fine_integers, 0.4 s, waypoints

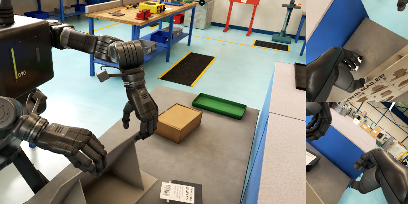R 515 -325 338, 41 16 -90, 88 17 44, 28, tips 15 26 124, 21 69 126, 4 68 126, -12 69 122, -27 70 109. L 536 -133 325, -29 11 -95, -89 34 31, 34, tips 15 -23 124, 21 -71 125, 4 -71 125, -13 -72 122, -28 -74 109. Base. Camera 783 -768 776, -26 85 -46, 94 33 8
51500,-32545,33790,18035,22137,5765,2783,1461,2555,12421,2103,6865,12558,388,6811,12553,-1246,6924,12183,-2739,7025,10949,53635,-13322,32520,16665,-24246,-3853,3364,1517,-2266,12422,2078,-7127,12513,412,-7134,12492,-1261,-7221,12158,-2770,-7403,10917,0,0,0

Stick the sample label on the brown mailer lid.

51513,-32554,33800,18030,22139,5770,2811,1467,2487,12502,2101,6869,12556,391,6815,12550,-1243,6927,12179,-2729,6959,10951,52386,-13182,30529,16664,-24243,-3861,2814,1517,-2616,12422,2078,-6777,12513,412,-6784,12492,-1261,-6771,12158,-2770,-6953,10917,-1,-1,1
